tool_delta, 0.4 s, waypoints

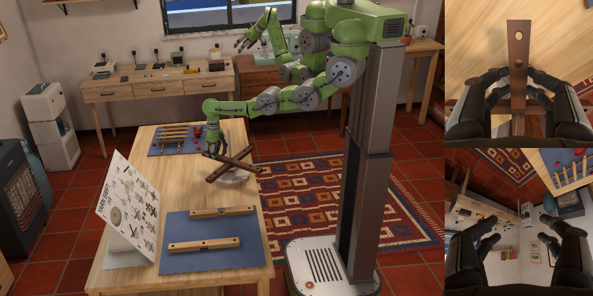R 69 565 2106, -57 69 45, -62 0 -79, 70, tips 18 -43 147, 18 43 146, -18 43 146, -18 -43 147. L -96 941 1577, 2 100 -1, 63 0 78, 23, tips 19 19 146, 18 -21 146, -18 -20 146, -18 19 146. Base. Camera 1032, -4 50 87, 100 7 0

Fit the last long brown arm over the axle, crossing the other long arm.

R500500500500500500499t500501500i500500500m500500500r500500500 L501500502500500499485t500476489i500534483m500536481r500469485 B500500500
